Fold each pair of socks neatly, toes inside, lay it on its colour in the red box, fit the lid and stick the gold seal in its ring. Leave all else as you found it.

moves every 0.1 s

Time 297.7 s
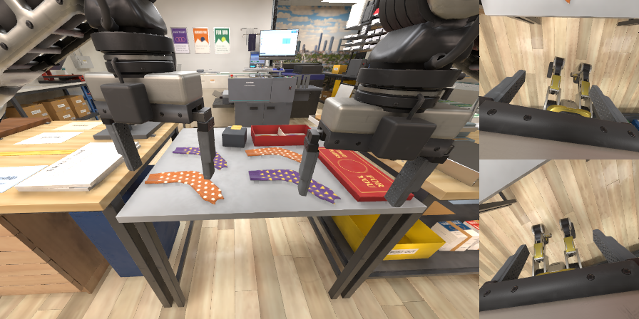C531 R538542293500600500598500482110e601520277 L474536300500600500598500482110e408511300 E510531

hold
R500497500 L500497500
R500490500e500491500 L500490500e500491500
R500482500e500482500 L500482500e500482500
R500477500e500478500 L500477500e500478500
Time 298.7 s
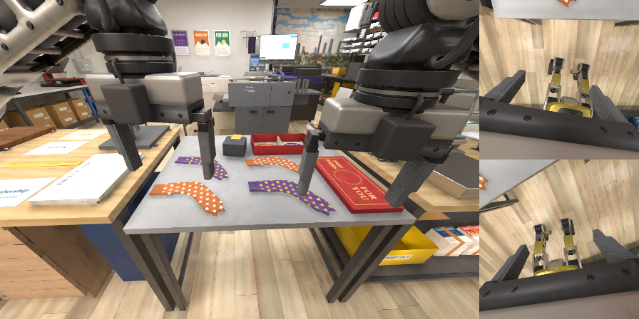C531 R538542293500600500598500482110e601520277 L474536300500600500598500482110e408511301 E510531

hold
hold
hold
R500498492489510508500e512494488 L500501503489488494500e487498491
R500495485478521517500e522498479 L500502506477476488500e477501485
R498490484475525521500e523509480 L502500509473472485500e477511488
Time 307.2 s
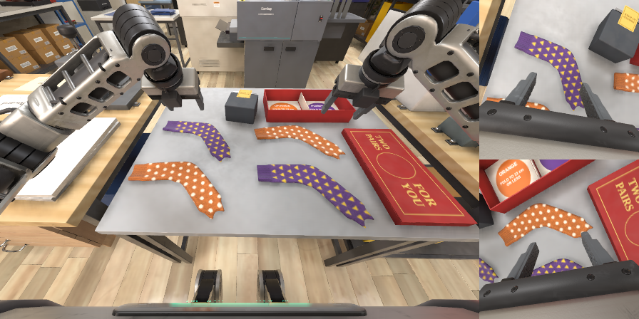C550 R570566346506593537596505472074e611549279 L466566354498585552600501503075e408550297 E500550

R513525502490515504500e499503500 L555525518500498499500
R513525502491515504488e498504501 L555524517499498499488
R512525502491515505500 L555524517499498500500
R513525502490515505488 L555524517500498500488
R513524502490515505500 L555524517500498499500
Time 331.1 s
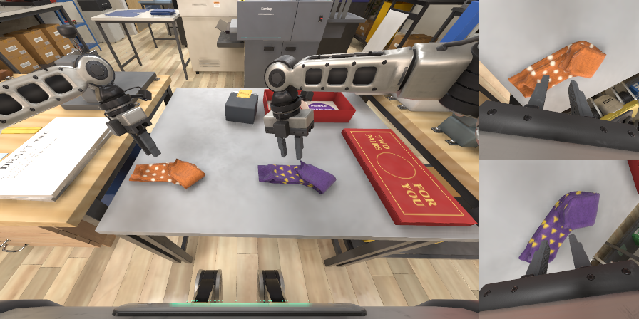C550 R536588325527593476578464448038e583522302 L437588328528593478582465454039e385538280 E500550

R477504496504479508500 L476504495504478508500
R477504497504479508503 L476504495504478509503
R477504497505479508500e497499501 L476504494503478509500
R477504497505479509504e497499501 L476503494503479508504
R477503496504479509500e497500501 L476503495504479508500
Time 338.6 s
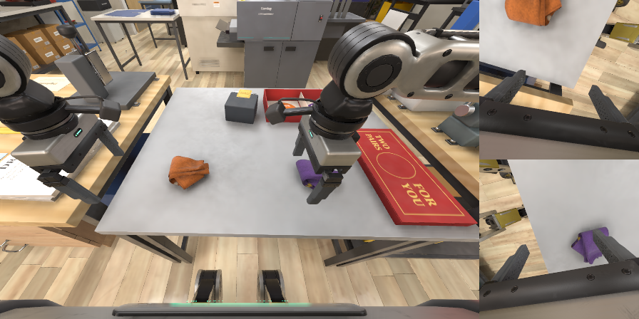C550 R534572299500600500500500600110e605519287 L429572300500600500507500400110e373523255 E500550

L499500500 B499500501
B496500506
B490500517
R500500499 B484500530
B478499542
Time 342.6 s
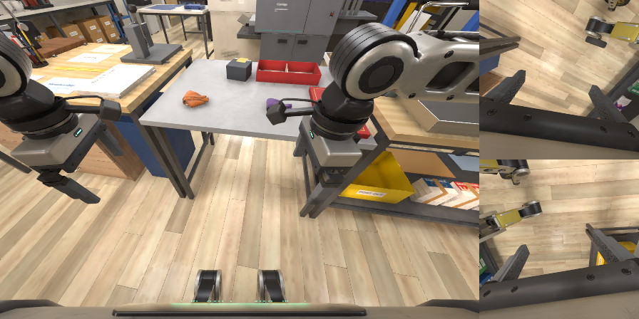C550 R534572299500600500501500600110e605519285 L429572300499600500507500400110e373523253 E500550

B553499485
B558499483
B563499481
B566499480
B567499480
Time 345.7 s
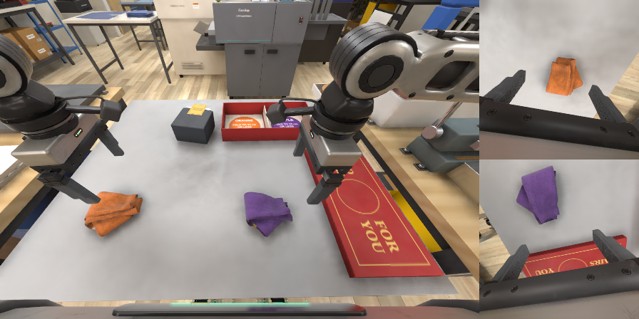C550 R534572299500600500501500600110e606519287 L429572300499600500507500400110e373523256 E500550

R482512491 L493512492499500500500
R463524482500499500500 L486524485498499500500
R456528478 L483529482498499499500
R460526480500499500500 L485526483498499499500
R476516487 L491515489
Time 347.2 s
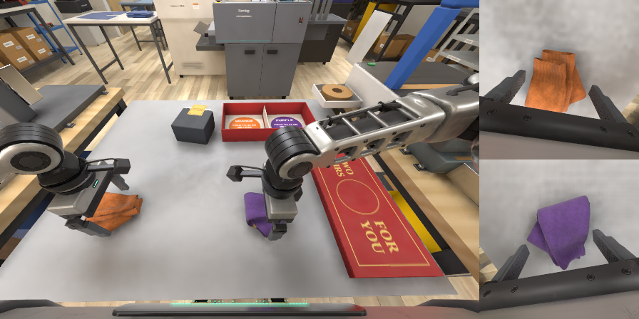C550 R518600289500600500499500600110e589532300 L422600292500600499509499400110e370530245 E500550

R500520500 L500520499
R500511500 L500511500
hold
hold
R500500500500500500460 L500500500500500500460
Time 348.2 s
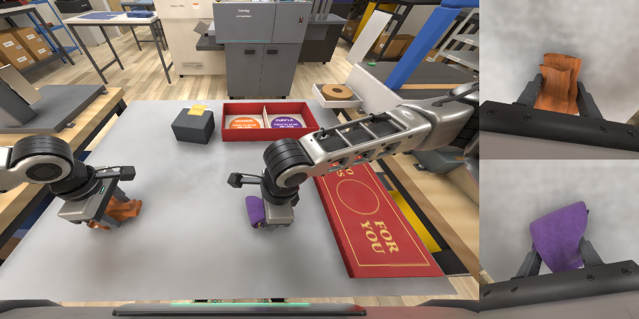C550 R518604289500600500499500600055e588535300 L422604292500600499510499400055e370531246 E500550

R500500500500500500490 L500500500500500500490
R500500500500500500490 L500500500500500500490
R500500500500500500490 L500500500500500500490
R500500500500500500490 L500500500500500500490
R500500500500500500490 L500500500500500500490
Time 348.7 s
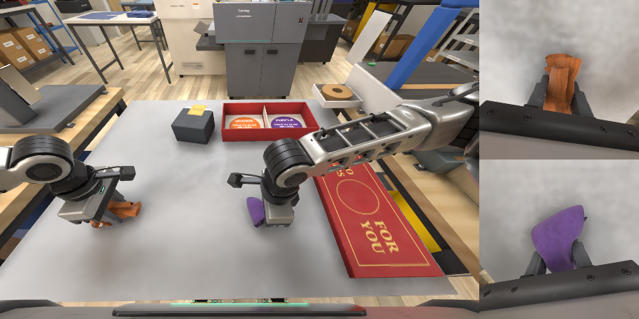C550 R518604289500600500499500600035e588535300 L422604292500600499510499400026e370531246 E500550

R500500500500500500490 L500500500500500500490
R500500500500500500490 L500500500500500500490
R500500500500500500490
R500501500500500500490
R501501500
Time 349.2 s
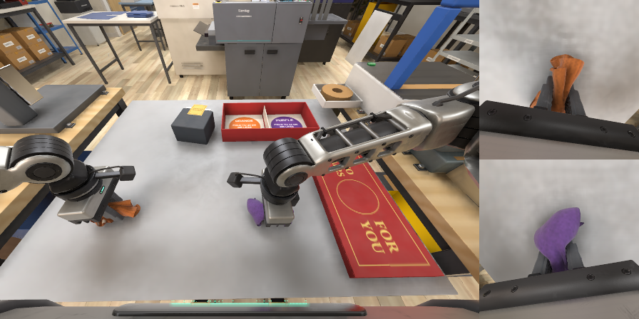C550 R518604289500600500499500600021e588535300 L422604292500600499510499400019e370531246 E500550

R501498501 L500497501
R500483507500500500495 L500483507
R500467513 L500467514
R500458519 L500458519
R499455524 L500455523
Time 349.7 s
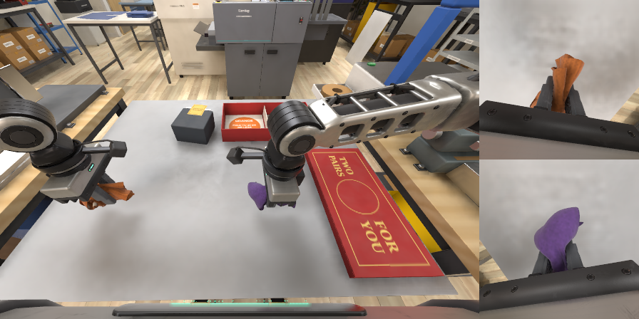C550 R518589296500600500499500600020e590528299 L422589298500600499510499400019e370529248 E500550

R499454527 L499454526500500500500
R499457525e501475497 L499457526
R500473515 L500474516e505489514
R500491505 L500491505
hold
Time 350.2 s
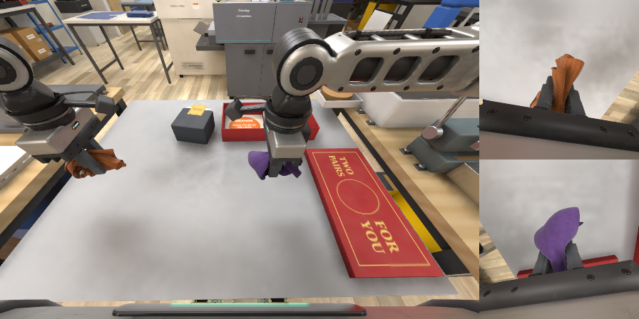C550 R518574304500600500499500600020e590518298 L422574307500600499510499400019e372524255 E500550

hold
hold
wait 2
R507501519501500500500 L520501518503501499500
R515501539502500500500 L541501536505501497500
R519502547503500500500 L549501544505501497500
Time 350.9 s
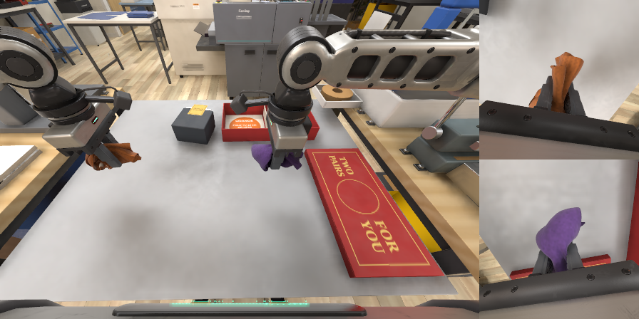C550 R521575313500600501499499600020e592519297 L431575314502600503509503400019e376522264 E500550

R517501545503500500500 L547501543506501496500e527489546
R516500544503500500500 L547501542506501496500
R517500545503500500500 L547501542506501496500
R518501545504500500500 L548501543506502496500
R517501545504500500500e495500503 L548500543507502496500
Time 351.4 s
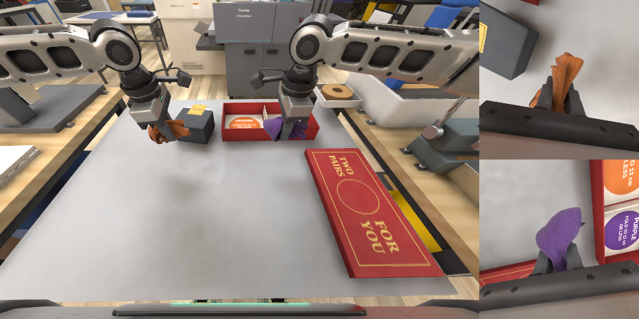C550 R531575337500600506499494600020e593522297 L457575337509599512507512401019e394518288 E500550

R517501545503500500500e493500504 L548500542507501496500
R517500545503500500500e491501505 L547500542506501496500
R517501545504500500500 L547501543506501496500
R516501545504500500500 L547500543507501496500
R516500545503500500500 L547500543507501496500e549504519
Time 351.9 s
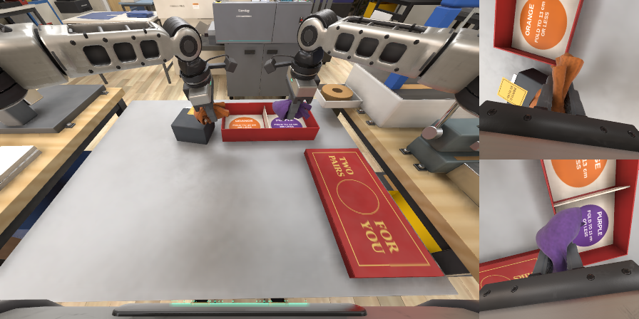C550 R541576362499599511499489599020e587523300 L483576360516596522506522403019e417521303 E500550

R516501544503500500500 L547501543506501497500
R515507541504500500500 L544507540506501497500
R512515536 L538514535506501497500
R506525524502500500500 L524524525
R502533511 L512533515
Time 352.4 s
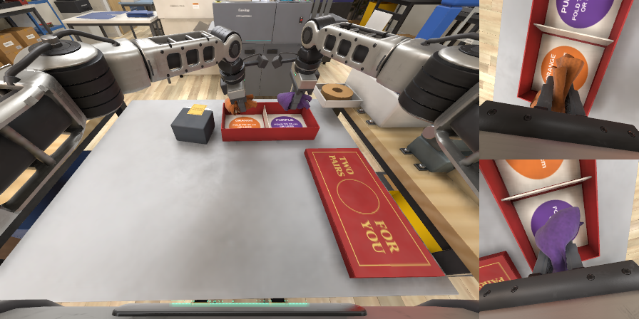C550 R548582381499599515499485599020e573528305 L505582379521593530505529405019e445527309 E500550

R500535505 L505535509
R499531503 L503531506
R498526502e493510501 L502526505
R499521502501500500533 L502521504501500500535
R500511501 L501511503
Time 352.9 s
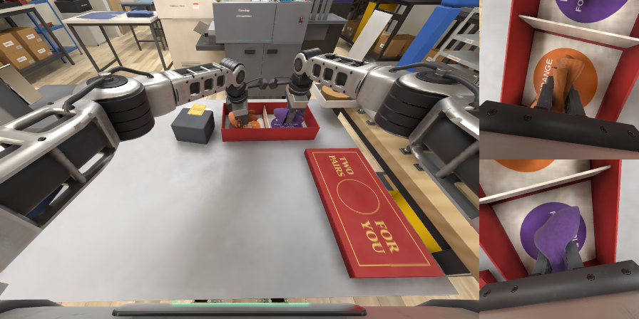C550 R548598383499599516499484599034e569536306 L507598382521593531505530405024e452537308 E500550

R500502500500500500540 L500502500500500500540
R500497500500500500537 L499497500500500500537
R499497500 L499497500
R500498500
R500496500 L499496499
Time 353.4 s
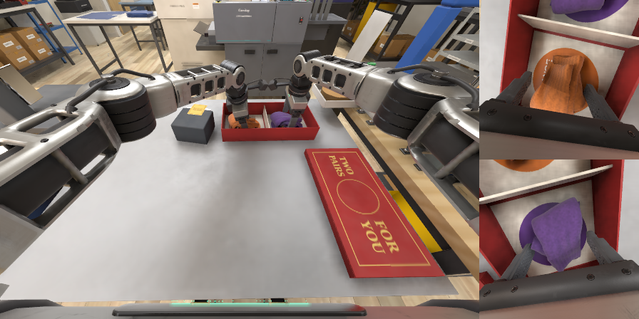C550 R548598383499599516499484599090e569536306 L507598382521593531505530405090e452537308 E500550

R500482498 L498482497e489487501
R500466497 L496466494e482477502
R501458496 L495459493e482475501
R500461497 L496462493e487477500
R500477498 L498477496
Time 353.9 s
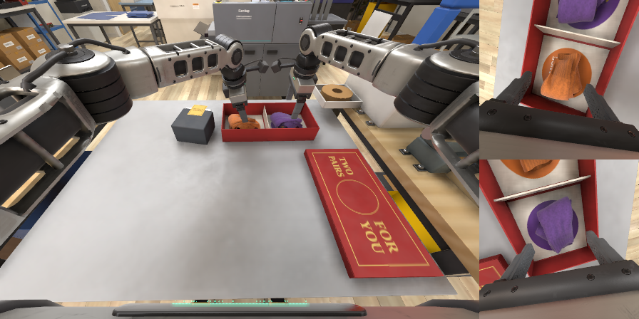C550 R548582382499599516499484599090e573527306 L505582379521593531505531405090e445527309 E500550

R500494499 L499493499
hold
hold
R506500483499513501503 L493500489499491498489
R514501466499526502505 L486499478498482496479
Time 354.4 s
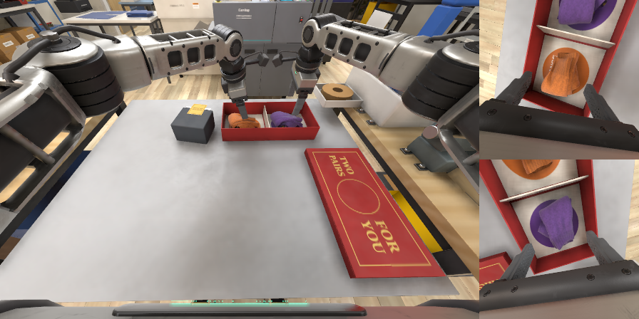C550 R549580379500599515506485599092e577526304 L504580377521593531511530405086e442525308 E500550

R518500458499532503500e550494479 L482498472497478496500
R518500456498534503500 L482498471496477496489
R518501455498535503500 L481499471496476496500
R518501455498535503505 L481498471496476496489
R518501455498535503500 L481498471496476496500
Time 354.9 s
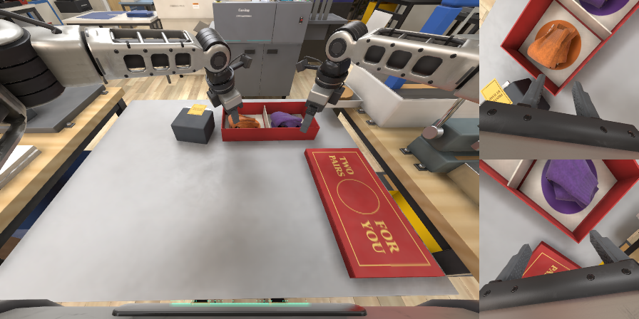C550 R559580355504599512564488576100e601524292 L493579362514593533552522418047e425520306 E500550

R517501455498535503500e529497474 L481499471496477495489
R517501455497535503500 L481499471497477495500
R517501454497535503505 L481499470496476496489e481491491
R517500455498535503500 L481498471496476496500
R518501455498535503500 L481499470496476496489
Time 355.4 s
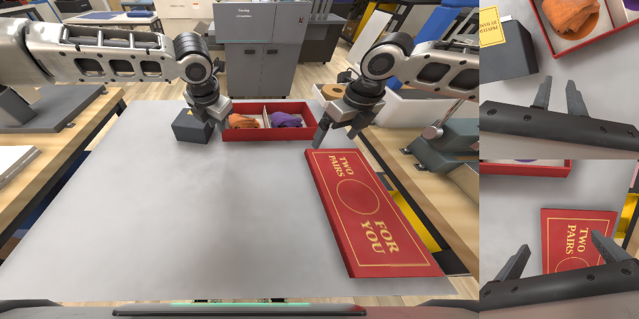C550 R568580331504600507598495521105e616524276 L483578346507594532584512448025e413516301 E500550

R517501455498535503500 L481499470496476496500
R517501455498535503504 L482498471496477496493
R517501455497535503500 L482499471496477496500
R516503457497534503500 L483499471497477496495
R512515466498527502500 L486499477497481497500e488496491
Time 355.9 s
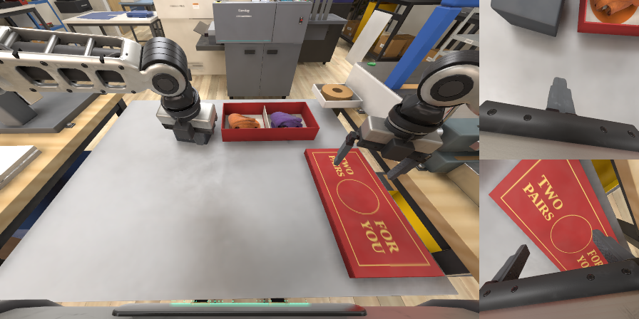C550 R577581307501600501590500457109e626527254 L473577329501596528599502489000e403516295 E500550

R508528477499518501500 L490499485498487498500
R505524488499509501500 L495500493499494499500
R502510496
L500500499499500500500
hold
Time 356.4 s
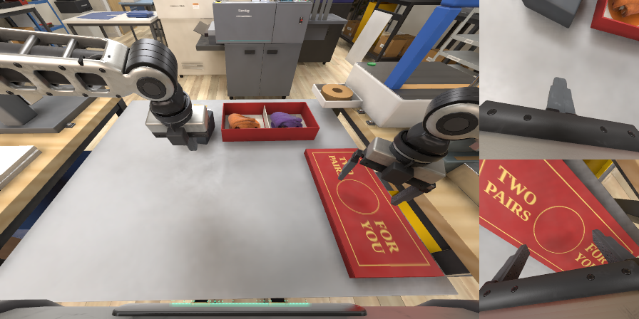C550 R579590300500600500581500442109e628530247 L470577325500596526600500501000e400515293 E500550

R500501500
R500511500
R500523500500500499500
R500524500
R499517500
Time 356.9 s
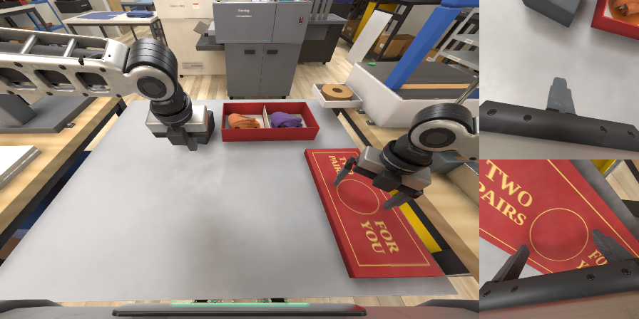C550 R579597300501600500581500442109e628531249 L470577325500597526600500501000e400515293 E500550

R483509498500494500500
R461503497500486500500e492499532
R450502496499482500500
R448502495499481500500
R448502494500481500500
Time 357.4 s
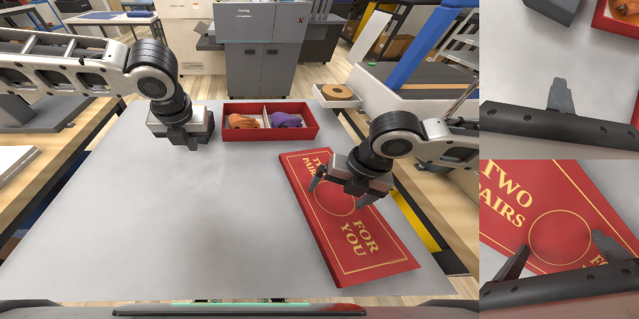C550 R560599299500600500593500462108e622531265 L470577325500597526600500501000e401515293 E500550

R448502494500481500500e468501550
R447502495499481500500
R447502495499481500500
R448502494500481500500
R449502495500481500500
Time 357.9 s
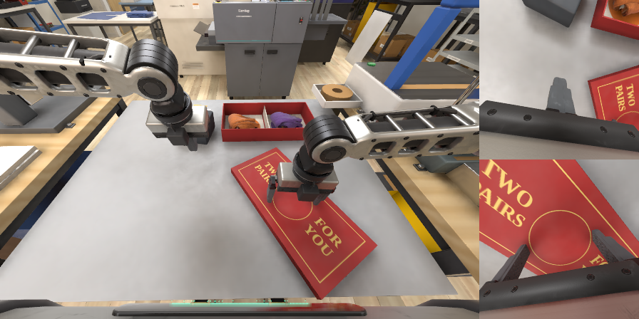C550 R531599297500600501600500496108e603533291 L470577325500597526600500501000e400515293 E500550

R465502496500487500500
R486502498
hold
hold
R520502505499492499500e519494489
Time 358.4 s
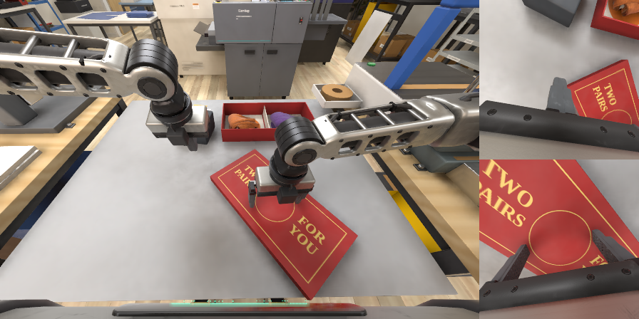C550 R522599296500600501600500508108e594534297 L470577325500597526600500501000e400515293 E500550

R539502510500485499500
R548502512500483500500
R544499511500484499500
R528484507500490499500 L501500501
R514468499499499500477 L504501502500501500500
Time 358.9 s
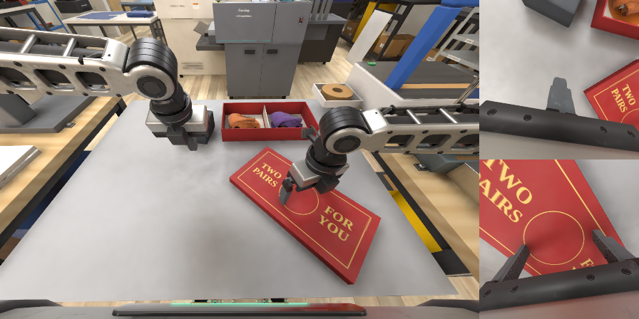C550 R542596301500600500594500533109e611530282 L470577325500597526600500501000e400515293 E500550

R519470484494513500500 L515505506501509500500
R532483470489526500460 L528510511502519499500
R541495462486534500471 L537513513503524499500
R544500458485537500471 L540513515503525499500
R545502457484537500500 L541514515503526499500e526508515
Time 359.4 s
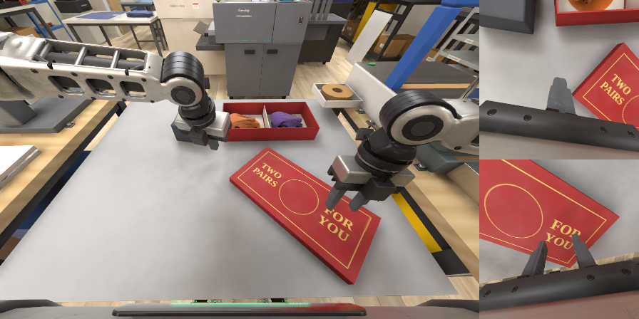C550 R559588285495598482599503486029e625528259 L485582331510596528595500468000e410519300 E500550

R545502457484537500471 L541514515503526498500e526508513
R544502458484537500500 L540514514503526498500
R541502461485535500500 L537513513503525499500
R525501475490522500500 L523508508502515499500
R509501491 L508502503
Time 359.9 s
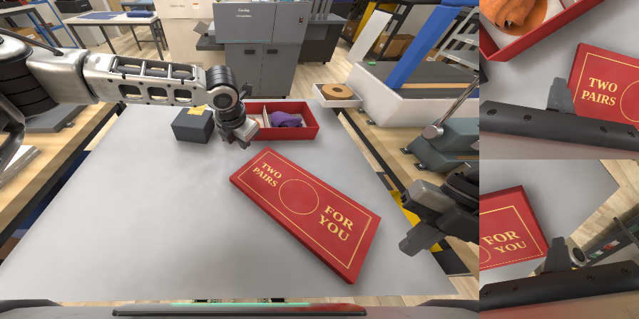C550 R580588265476591466573493432000e628531222 L504589338523594525573500431000e423524306 E500550

hold
L500500500500500500500
hold
R498503500501500500500 L499503500
R491517499504502500500 L497516498500501500500
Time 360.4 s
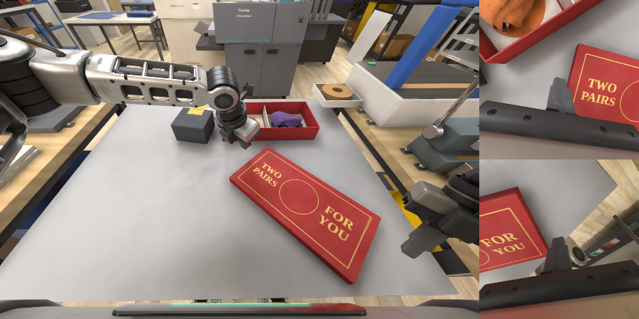C550 R580589265477591466573493432000e629531222 L505589338523594525572500431000e423524306 E500550

R484531499506503500500 L496530496500503500500
R485531502507502500500 L499532494
R490524506506500500500 L504525494
R493513506504500500500 L506514494e507503502
R495504505 L505505495e504500501
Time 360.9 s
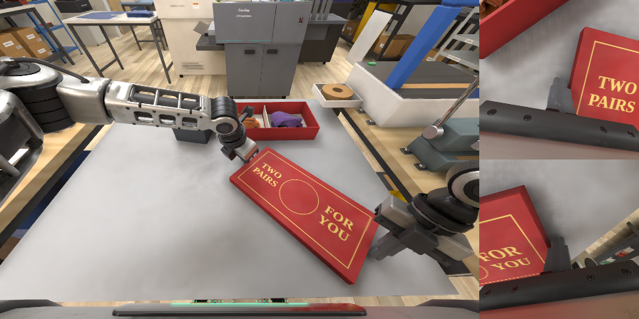C550 R574602267476594476571499429000e629530225 L505602335524594524570500429000e424531306 E500550

R496500504e499502505 L505499495e503499500
R496500504e500504506 L504500496
L502500498
R500500503501499500500 L501500496500499500500
R506500511505493496500 L495500489500493499500
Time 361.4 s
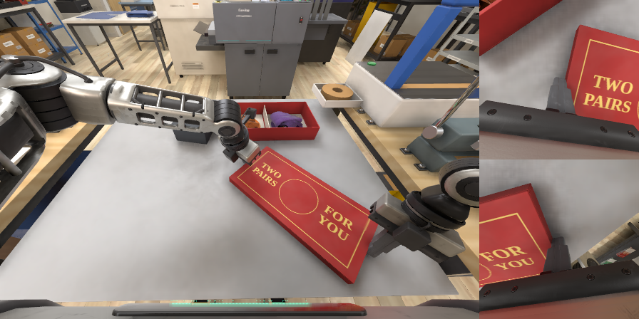C550 R573602268477594476571499430000e629531227 L506602333523594525571501430000e425531306 E500550

R513501519510486493500 L489501481500487499500
R515500524513483492500 L486501476499484499500
R514500526514482492500 L487501473499483499500
R512500527515482493500 L489501472499482499500
R510499527515482494500 L491501472499483499500e501500500
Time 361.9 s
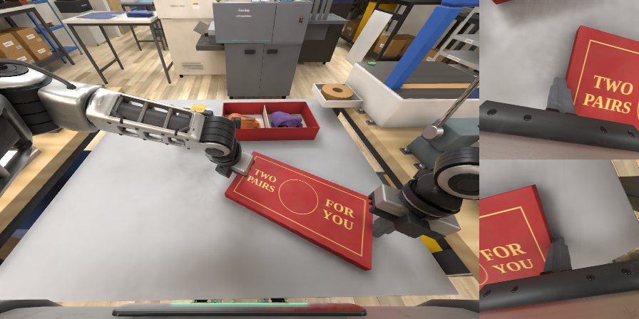C550 R581603279496600492589500454000e629531231 L498602322515594532589501455000e420531305 E500550

R508499528516482495500e500501500 L493501471499483499500e503501501
R507499529516482495500 L494501470499483500500
R504499529516481496500 L496501470499483499500
R502499529516481498500 L498501470499483499500
R500498529516482499500 L500501470499483499500
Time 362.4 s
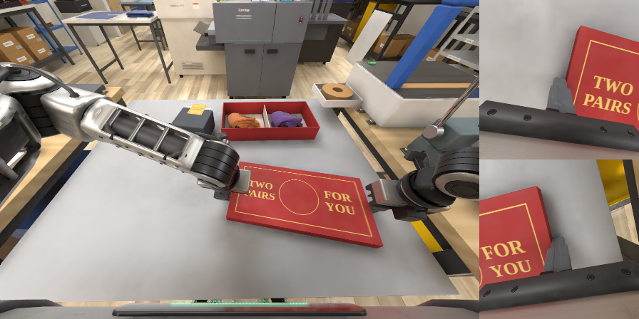C550 R586603294504598520599499485000e629531230 L493602307504594535599501486000e423533306 E500550

R499497527515483500500 L501499473499484499500
R497487518510488501500 L502489485499490499500
R496475511 L502477499
R494467517 L500467516e490478499
R492465528e500497511 L497464528e485474496
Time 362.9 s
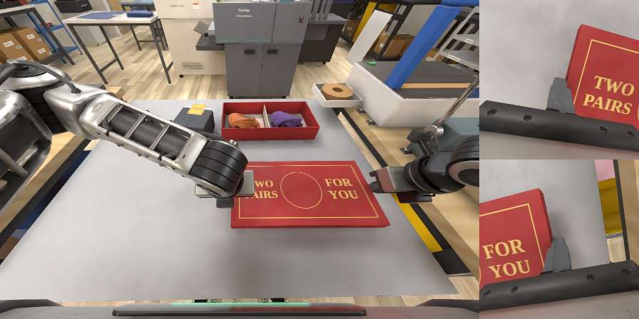C550 R586594305500594534600500501000e629531230 L492594303499594535600501501000e425531307 E500550

R491468537 L496468537e484477494
R491473541e497493544 L495473541
R490480544 L495479545
R489486546 L494485547
R489492548 L494492548
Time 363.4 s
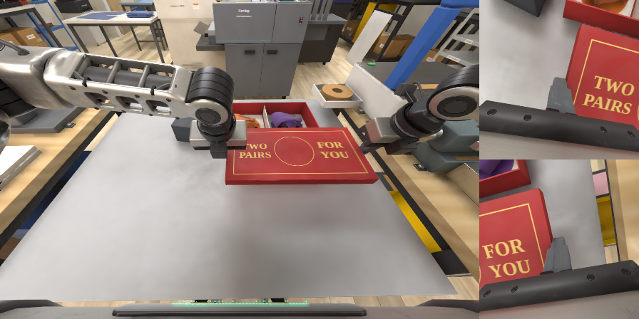C550 R582581327500594534600500501000e627528252 L489581326499594534600501501000e418523304 E500550

R489496549 L494496550
R489499549e481493542 L494499550
R489500549 L493500549
R489500549 L493500549
R489502549 L493501549e513502505
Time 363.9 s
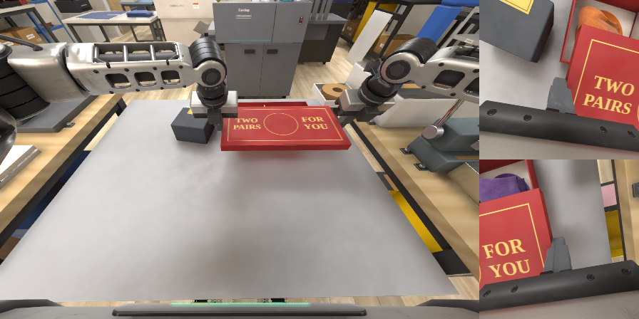C550 R578580354500594533600500501000e617525275 L484580352499594534600501501000e419525304 E500550

R489504549 L494504549e517503506
R489506549 L494506549e520505506
R489507548 L494508548
R490508545 L494507545
R492505528 L497504528
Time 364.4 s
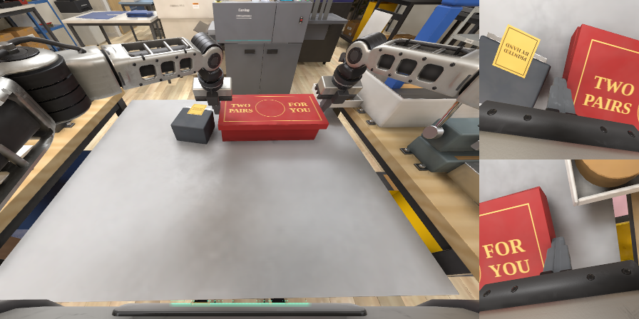C550 R574584380500594533600500501000e598527294 L480584378499594533600501501000e431528308 E500550

hold
hold
L502499500
hold
R498500500
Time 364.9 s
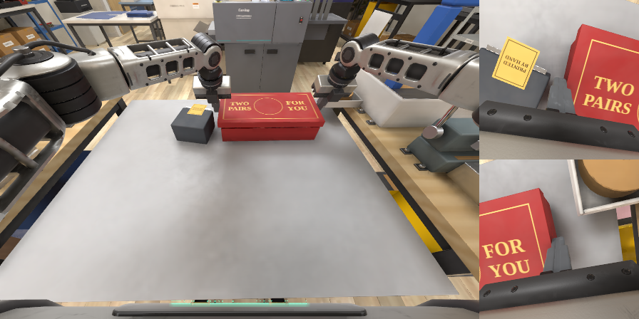C550 R573584382500594534600500501000e596528295 L480585381499594534600501501000e433529308 E500550

R498500500
R499503504499498500500 L503502499498499499500
R500507508497497500500 L505506499496497499500
R499509507497497501500 L504509499
R498510503 L503510499
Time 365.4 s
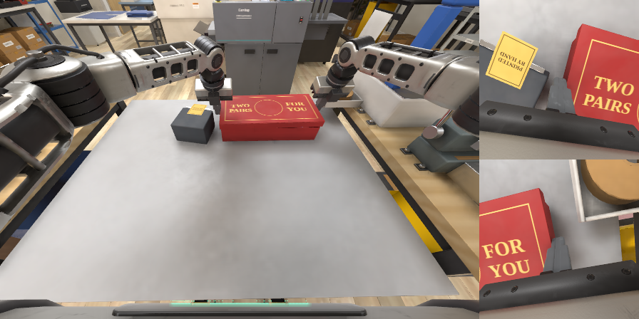C550 R574587385499595531600500504000e592530298 L480587380498595531600500504000e435530308 E500550

R498511500 L502511499
R498512499 L502511500500500500500
R498512500 L502511500
R498511500 L502510500
R497507500 L502507500
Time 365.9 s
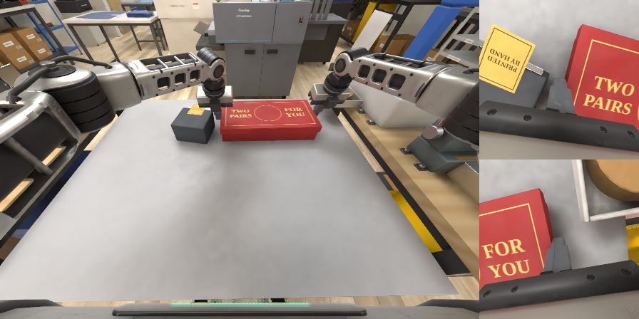C550 R574593385499595531600500504000e592533298 L481593381498595531600501504000e436533308 E500550

hold
hold
R500491500 L500492499
R502479500e503488499 L497481499
R504467497e505482498 L496467498
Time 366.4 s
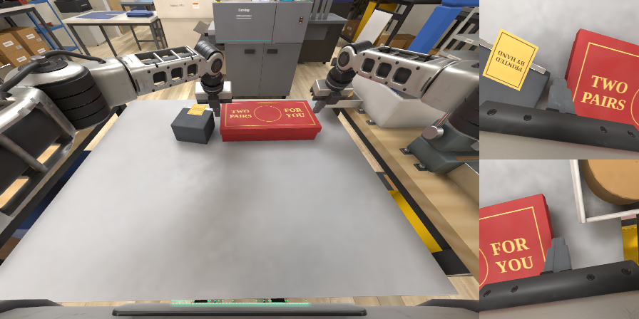C550 R574587385498595531600500505000e592531298 L480588380498595531600500504000e435532308 E500550

R505463493500501501514e511481492 L495463494500501500500
R508471480503504509509 L489469484502506499500
R512480467506507518506 L483478471505512499500e447486485
R516487457507509522500 L479484462507515499500e441488479
R516490453507510523508 L478488458507516499500
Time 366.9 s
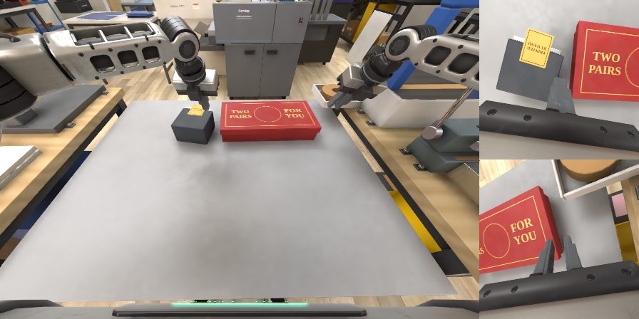C550 R580575369479589541597525495026e612526282 L472574367506592539599499486000e415523303 E500550

R517492452508510523500 L477491458506517498500
R517490452508509524509 L477490458506517498500
R518490451508509524500 L477490457506516499500
R518491456507509522500 L479491460506515499500
R511494473505506514500 L487495475503510499500
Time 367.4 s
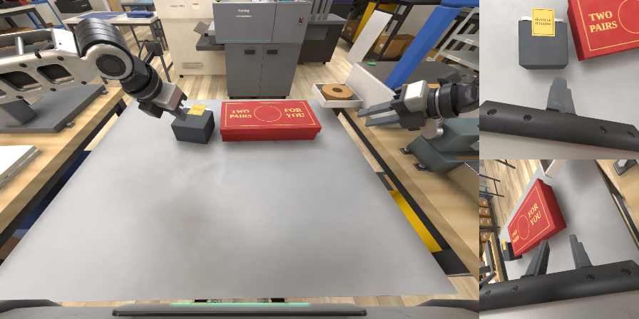C550 R589569345455567559576563486035e629530244 L460568345521586546591500458000e388524284 E500550

R504498491 L496499492
L500502500
hold
B498500500
B490500500
